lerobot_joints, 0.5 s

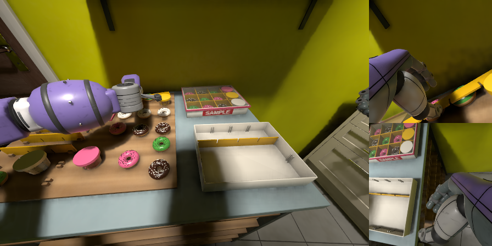R joints 140 84 -72 75 -62 111 -149, 411 -440 181, -41 68 -61, 81 -3 -59, 39, tips 15 20 124, 21 74 125, 4 74 125, -12 75 122. L joints 125 38 -94 98 10 -74 92, 733 163 69, 61 15 -78, -75 -20 -63, 33, tips 15 -22 125, 24 -70 126, 6 -71 126, -10 -40 66. Torso joints 231. Base. Camera 222 -6 320, 76 -5 -65, -7 -100 0
{"right_j1.pos": 139.8, "right_j2.pos": 84.4, "right_j3.pos": -72.5, "right_j4.pos": 74.7, "right_j5.pos": -61.8, "right_j6.pos": 110.8, "right_j7.pos": -148.6, "right_grip.pos": 41, "right_thumb_x.pos": 14.7, "right_thumb_y.pos": 19.7, "right_thumb_z.pos": 124.4, "right_index_x.pos": 20.6, "right_index_y.pos": 73.8, "right_index_z.pos": 125.2, "right_middle_x.pos": 4.3, "right_middle_y.pos": 74.2, "right_middle_z.pos": 125.1, "right_ring_x.pos": -12.2, "right_ring_y.pos": 75.4, "right_ring_z.pos": 121.6, "left_j1.pos": 125.4, "left_j2.pos": 37.9, "left_j3.pos": -94.4, "left_j4.pos": 98.1, "left_j5.pos": 10.0, "left_j6.pos": -74.1, "left_j7.pos": 92.4, "left_grip.pos": 34, "left_thumb_x.pos": 15.0, "left_thumb_y.pos": -22.5, "left_thumb_z.pos": 124.6, "left_index_x.pos": 23.7, "left_index_y.pos": -69.6, "left_index_z.pos": 125.7, "left_middle_x.pos": 5.9, "left_middle_y.pos": -70.7, "left_middle_z.pos": 125.6, "left_ring_x.pos": -9.8, "left_ring_y.pos": -40.2, "left_ring_z.pos": 66.0, "t1.pos": 230.9, "forward.pos": 0.0, "left.pos": 0.0, "turn_left.pos": 0.0}

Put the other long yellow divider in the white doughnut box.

{"right_j1.pos": 139.8, "right_j2.pos": 84.4, "right_j3.pos": -72.5, "right_j4.pos": 74.6, "right_j5.pos": -61.8, "right_j6.pos": 110.8, "right_j7.pos": -148.6, "right_grip.pos": 41, "right_thumb_x.pos": 14.9, "right_thumb_y.pos": 19.7, "right_thumb_z.pos": 124.5, "right_index_x.pos": 20.5, "right_index_y.pos": 74.0, "right_index_z.pos": 125.2, "right_middle_x.pos": 4.3, "right_middle_y.pos": 74.1, "right_middle_z.pos": 125.3, "right_ring_x.pos": -12.2, "right_ring_y.pos": 75.4, "right_ring_z.pos": 121.6, "left_j1.pos": 123.9, "left_j2.pos": 37.4, "left_j3.pos": -94.5, "left_j4.pos": 96.0, "left_j5.pos": 8.4, "left_j6.pos": -72.4, "left_j7.pos": 93.1, "left_grip.pos": 31, "left_thumb_x.pos": 15.0, "left_thumb_y.pos": -24.2, "left_thumb_z.pos": 124.1, "left_index_x.pos": 23.7, "left_index_y.pos": -68.7, "left_index_z.pos": 125.3, "left_middle_x.pos": 5.9, "left_middle_y.pos": -69.3, "left_middle_z.pos": 125.6, "left_ring_x.pos": -9.8, "left_ring_y.pos": -40.0, "left_ring_z.pos": 66.2, "t1.pos": 230.9, "forward.pos": -0.1, "left.pos": 0.2, "turn_left.pos": 0.0}
